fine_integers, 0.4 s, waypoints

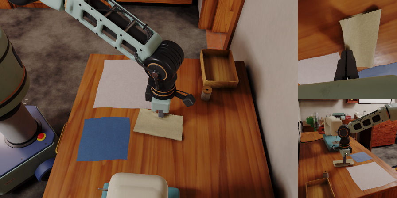R 387 -661 6, 0 0 -100, -77 -64 0, 1. Camera 95 -955 633, 39 47 -79, 76 -65 -1
38744,-66149,554,28435,-13330,-6,147

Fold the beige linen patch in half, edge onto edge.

36494,-67822,3371,27834,-13039,-532,0
